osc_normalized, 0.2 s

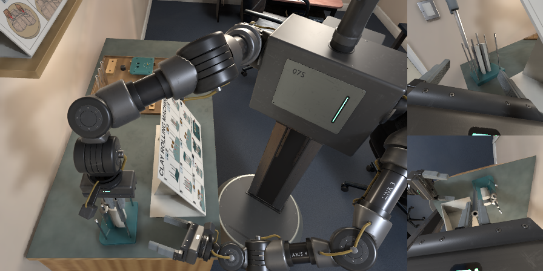R 645 -277 263, 0 0 -100, 58 -81 0, 13. L 600 -182 121, 29 -96 0, -83 -25 -50, 110. Base. Camera 808 41 920, -56 -31 -77, -56 83 7

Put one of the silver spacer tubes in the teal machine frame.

[0.001, 0.001, -0.048, 0.000, 0.000, 0.000, 0.99, 0.000, 0.000, 0.000, 0.000, 0.000, 0.000, -1.00, 0.000, 0.000, 0.000]
